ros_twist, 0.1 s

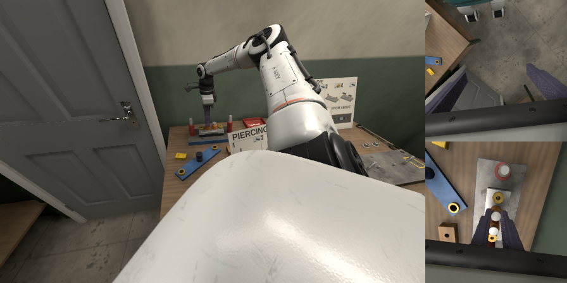R 433 -630 98, 0 0 -100, 58 -81 0, 21. L 365 72 491, 0 0 -100, 0 100 0, 128. Base. Head -62 40. Camera 109 -75 515, 36 -67 -65, -88 -47 0

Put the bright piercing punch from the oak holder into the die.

right_twist: {linear: {x: 0.000, y: 0.000, z: 0.000}, angular: {x: 0.00, y: 0.00, z: 0.00}}
right_gripper: {position: 0.061}
left_twist: {linear: {x: 0.000, y: 0.000, z: 0.000}, angular: {x: 0.00, y: 0.00, z: 0.00}}
left_gripper: {position: 0.128}
cmd_vel: {linear: {x: 0.000, y: 0.000}, angular: {z: 0.00}}
head: {pan: 0.00, tilt: 0.00}
